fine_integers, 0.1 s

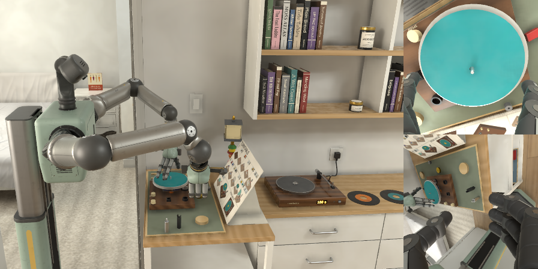R 539 -286 336, 7 61 -79, -9 -78 -61, 50, tips 0 -35 145, 23 33 147, 0 33 147, -23 33 146. L 477 288 134, -1 -2 -100, 51 86 -2, 126, tips 0 81 142, 23 -102 130, 0 -78 145, -23 -103 129. Base. Camera 367 -1552 954, 13 94 -32, 99 -14 2
53911,-28581,33561,-24775,1468,-526,5032,0,-3533,14496,2303,3290,14664,0,3269,14654,-2303,3322,14640,47746,28775,13422,-8320,-30238,316,12610,0,8112,14183,2303,-10165,12986,0,-7781,14474,-2303,-10277,12868,0,0,0

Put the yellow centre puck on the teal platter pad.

53892,-28589,33567,-24771,1468,-526,5016,0,-3496,14492,2303,3269,14621,0,3256,14658,-2303,3330,14633,47740,28772,13425,-8322,-30237,309,12610,0,7596,14467,2303,-10305,12904,0,-7414,14647,-2303,-10223,12897,-11,21,1
